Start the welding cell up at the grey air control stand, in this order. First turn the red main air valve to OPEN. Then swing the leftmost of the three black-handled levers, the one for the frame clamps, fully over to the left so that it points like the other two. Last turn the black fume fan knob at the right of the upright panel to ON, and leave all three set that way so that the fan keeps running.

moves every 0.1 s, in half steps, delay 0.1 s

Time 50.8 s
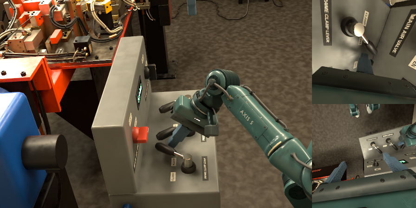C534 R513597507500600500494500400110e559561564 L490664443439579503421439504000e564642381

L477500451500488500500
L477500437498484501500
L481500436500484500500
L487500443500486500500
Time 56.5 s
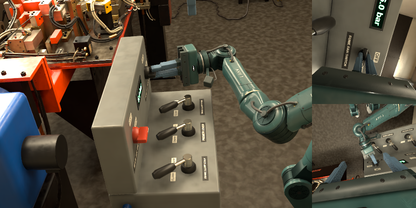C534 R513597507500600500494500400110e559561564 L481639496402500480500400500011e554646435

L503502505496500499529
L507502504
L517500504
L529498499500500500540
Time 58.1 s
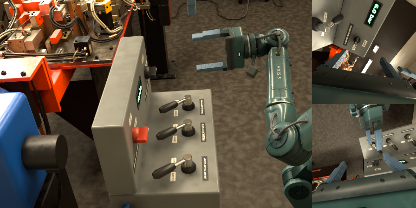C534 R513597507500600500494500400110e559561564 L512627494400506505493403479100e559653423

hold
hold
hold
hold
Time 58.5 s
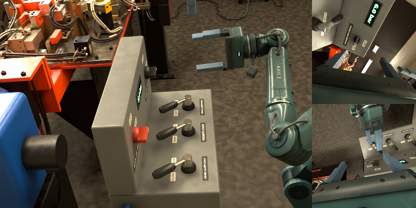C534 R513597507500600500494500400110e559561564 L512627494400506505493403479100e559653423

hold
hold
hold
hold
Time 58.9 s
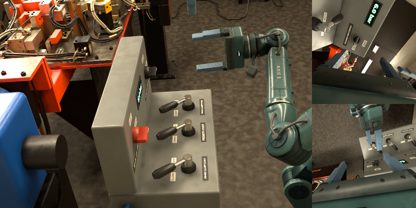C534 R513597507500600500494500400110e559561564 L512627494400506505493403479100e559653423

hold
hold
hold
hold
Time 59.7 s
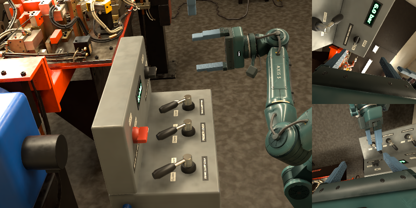C534 R513597507500600500494500400110e559561564 L512627494400506505493403479100e559653423

hold
hold
hold
hold
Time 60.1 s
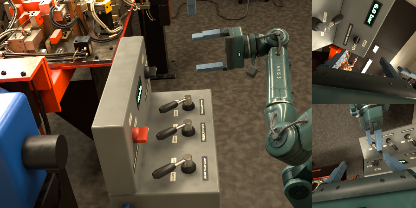C534 R513597507500600500494500400110e559561564 L512627494400506505493403479100e559653423

hold
hold
hold
hold
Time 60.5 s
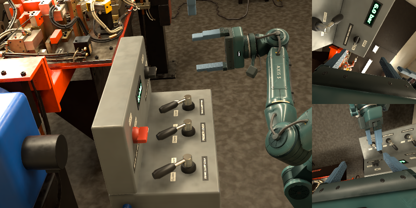C534 R513597507500600500494500400110e559561564 L512627494400506505493403479100e559653423

hold
hold
hold
hold
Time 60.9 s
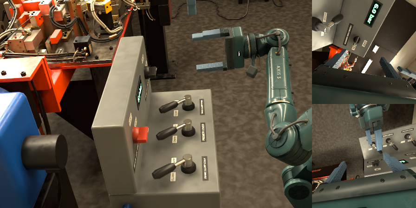C534 R513597507500600500494500400110e559561564 L512627494400506505493403479100e559653423

done
